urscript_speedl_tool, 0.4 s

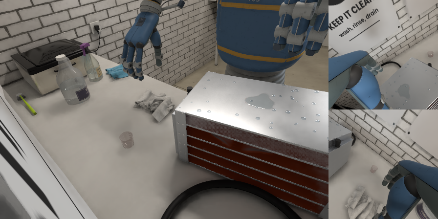R -110 397 821, 0 100 1, -61 1 -80, 108, tips 27 7 198, 37 141 200, 7 141 200, -22 142 194. L 292 170 476, 0 100 0, 70 0 71, 154, tips 26 17 196, 37 -167 198, 7 -168 200, -22 -169 194. Camera 595, -7 61 79, 99 11 0

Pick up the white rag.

speedl(in_tool([0.038, 0.006, 0.183, 0.01, 0.00, -0.12]), a=5) # right
rq_move(105) # right
set_thumb([0.000, 0.022, 0.000]) # right
set_index([0.000, -0.016, 0.000]) # right
set_middle([0.000, -0.016, 0.000]) # right
set_ring([0.000, -0.022, 0.000]) # right
speedl(in_tool([0.000, -0.001, 0.000, 0.00, 0.00, 0.00]), a=5) # left
rq_move(0) # left
set_thumb([0.000, 0.000, 0.000]) # left
set_index([0.000, 0.000, 0.000]) # left
set_middle([0.000, 0.000, 0.000]) # left
set_ring([0.000, 0.000, 0.000]) # left
